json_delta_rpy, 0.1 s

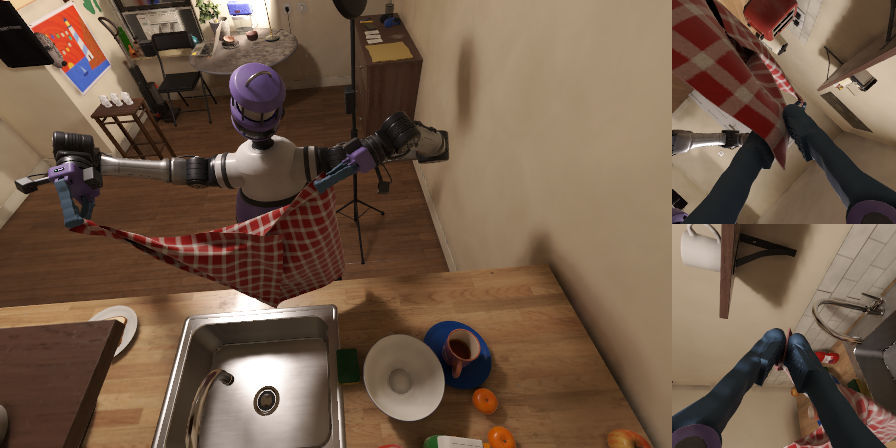R 514 -279 571, 92 33 -21, -20 -7 -98, 1. L 432 206 540, 36 -88 -31, 83 14 54, 2. Camera 925 241 1004, -63 -1 -78, 6 100 -6

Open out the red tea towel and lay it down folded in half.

{"right": {"grip": 0.00}, "left": {"grip": 0.00}}
